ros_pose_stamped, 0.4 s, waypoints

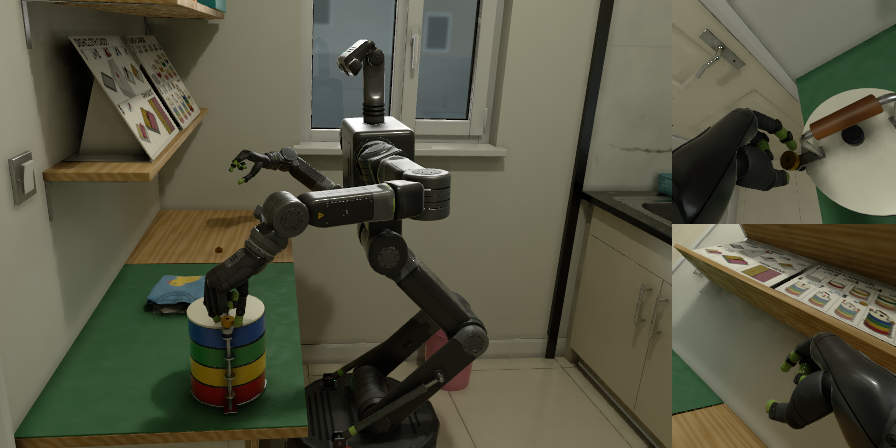R 421 -318 240, 67 47 -57, 47 33 82, 26, tips 15 18 124, 15 75 125, 7 43 74, -10 40 66, -22 39 59. L 384 672 205, 0 0 -100, -97 -26 0, 8, tips 1 -31 125, 28 -64 126, 7 -44 71, -10 -40 63, -22 -40 57. Base. Camera 305 1635 700, -11 -94 -31, -99 11 3
right_pose: {position: {x: 0.4208, y: -0.3181, z: 0.2397}, orientation: {x: 0.409, y: 0.787, z: 0.410, w: 0.213}}
right_gripper: {position: 0.0257}
right_thumb: {thumb_x: 0.0149, thumb_y: 0.0184, thumb_z: 0.1245}
right_index: {index_x: 0.0154, index_y: 0.0752, index_z: 0.1254}
right_middle: {middle_x: 0.0066, middle_y: 0.0431, middle_z: 0.0745}
right_ring: {ring_x: -0.0099, ring_y: 0.0399, ring_z: 0.0661}
right_little: {little_x: -0.0217, little_y: 0.0393, little_z: 0.0593}
left_pose: {position: {x: 0.3845, y: 0.6717, z: 0.2054}, orientation: {x: -0.794, y: 0.607, z: -0.001, w: 0.001}}
left_gripper: {position: 0.0077}
left_thumb: {thumb_x: 0.0008, thumb_y: -0.0311, thumb_z: 0.1251}
left_index: {index_x: 0.0283, index_y: -0.0639, index_z: 0.1257}
left_middle: {middle_x: 0.0070, middle_y: -0.0437, middle_z: 0.0706}
left_ring: {ring_x: -0.0095, ring_y: -0.0403, ring_z: 0.0630}
left_little: {little_x: -0.0216, little_y: -0.0402, little_z: 0.0565}
base: {forward: 0.0000, left: 0.0000, turn_left: 0.000}

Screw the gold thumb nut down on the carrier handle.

right_pose: {position: {x: 0.4207, y: -0.3183, z: 0.2396}, orientation: {x: 0.409, y: 0.787, z: 0.410, w: 0.212}}
right_gripper: {position: 0.0262}
right_thumb: {thumb_x: 0.0151, thumb_y: 0.0188, thumb_z: 0.1245}
right_index: {index_x: 0.0154, index_y: 0.0750, index_z: 0.1254}
right_middle: {middle_x: 0.0066, middle_y: 0.0432, middle_z: 0.0737}
right_ring: {ring_x: -0.0100, ring_y: 0.0398, ring_z: 0.0662}
right_little: {little_x: -0.0214, little_y: 0.0393, little_z: 0.0587}
left_pose: {position: {x: 0.3846, y: 0.6717, z: 0.2055}, orientation: {x: -0.794, y: 0.607, z: -0.002, w: 0.001}}
left_gripper: {position: 0.0084}
left_thumb: {thumb_x: 0.0152, thumb_y: -0.0317, thumb_z: 0.1242}
left_index: {index_x: 0.0152, index_y: -0.0622, index_z: 0.1248}
left_middle: {middle_x: 0.0070, middle_y: -0.0437, middle_z: 0.0698}
left_ring: {ring_x: -0.0096, ring_y: -0.0401, ring_z: 0.0622}
left_little: {little_x: -0.0214, little_y: -0.0402, little_z: 0.0562}
base: {forward: -0.0001, left: 0.0001, turn_left: 0.000}
